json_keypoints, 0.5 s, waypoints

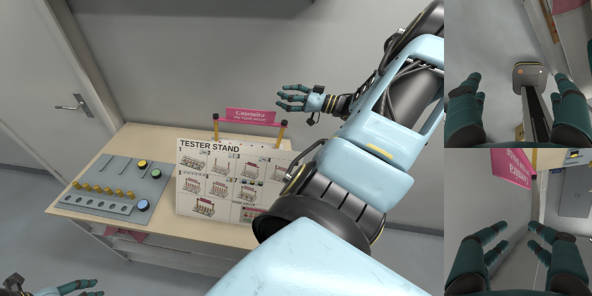R 307 -654 353, 99 11 -9, -11 99 -1, 32, tips 19 -24 131, 19 24 131, -19 24 131, -19 -24 131. L 383 150 119, 0 0 -100, 0 -100 0, 112, tips 19 66 131, 19 -66 131, -19 -66 131, -19 66 131. Base. Head -50 45. Camera 104 -64 665, 45 -55 -70, -77 -64 0
{"right": {"points": [187.8, -667.8, 364.0, 309.5, -680.1, 352.9, 303.6, -628.6, 352.6], "thumb": [18.5, -24.2, 131.2], "index": [18.6, 23.8, 131.3], "middle": [-18.6, 24.1, 131.0], "ring": [-18.6, -24.3, 130.9]}, "left": {"points": [383.4, 149.5, 239.0, 383.2, 83.8, 118.9, 383.2, 215.5, 119.1], "thumb": [18.6, 66.1, 131.0], "index": [18.6, -66.1, 131.0], "middle": [-18.6, -66.1, 131.0], "ring": [-18.6, 66.2, 131.0]}, "base": [0.0, 0.0, 0.000], "head": [-0.880, 0.778]}

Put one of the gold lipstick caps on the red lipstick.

{"right": {"points": [191.6, -669.1, 370.0, 313.4, -680.7, 359.5, 307.2, -629.2, 359.2], "index": [18.6, 23.7, 131.2], "middle": [-18.6, 24.4, 130.9], "ring": [-18.6, -24.4, 130.8]}, "left": {"points": [383.1, 149.1, 239.2, 382.9, 83.2, 119.2, 382.9, 214.9, 119.2]}, "base": [0.1, 0.0, 0.000]}
